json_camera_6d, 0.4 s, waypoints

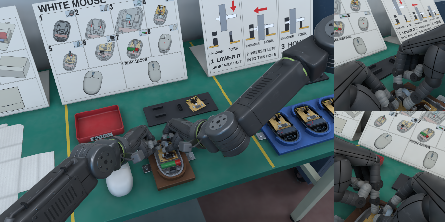R -2 90 675, -44 66 61, -38 -75 55, 0, tips 19 30 104, 13 49 105, 6 37 56, -9 35 49, -18 34 45. L -25 94 675, 61 46 65, -4 83 -55, 0, tips 18 -37 68, 14 -40 105, 6 -36 63, -8 -34 55, -19 -33 50. Camera 596, -3 -67 -74
{"right": {"position": [-0.002, 0.090, 0.675], "rotation": [-0.818, -0.009, -0.575, -0.375, -0.749, 0.546], "gripper": 0.000, "thumb": [0.019, 0.030, 0.104], "index": [0.013, 0.049, 0.105], "middle": [0.006, 0.037, 0.056], "ring": [-0.009, 0.035, 0.049], "little": [-0.018, 0.034, 0.045]}, "left": {"position": [-0.025, 0.094, 0.675], "rotation": [0.794, -0.310, -0.522, -0.040, 0.832, -0.554], "gripper": 0.000, "thumb": [0.018, -0.037, 0.068], "index": [0.014, -0.040, 0.105], "middle": [0.006, -0.036, 0.063], "ring": [-0.008, -0.034, 0.055], "little": [-0.019, -0.033, 0.050]}}

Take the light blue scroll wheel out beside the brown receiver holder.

{"right": {"position": [-0.007, 0.089, 0.676], "rotation": [-0.851, -0.083, -0.519, -0.294, -0.743, 0.601], "gripper": 0.001, "thumb": [0.014, 0.033, 0.103], "index": [0.014, 0.046, 0.104], "middle": [0.006, 0.037, 0.056], "ring": [-0.009, 0.035, 0.050], "little": [-0.018, 0.034, 0.045]}, "left": {"position": [-0.025, 0.097, 0.680], "rotation": [0.799, -0.309, -0.515, -0.041, 0.828, -0.560], "gripper": 0.000, "thumb": [0.018, -0.038, 0.068], "index": [0.010, -0.054, 0.107], "middle": [0.006, -0.036, 0.063], "ring": [-0.009, -0.034, 0.057], "little": [-0.019, -0.032, 0.050]}}
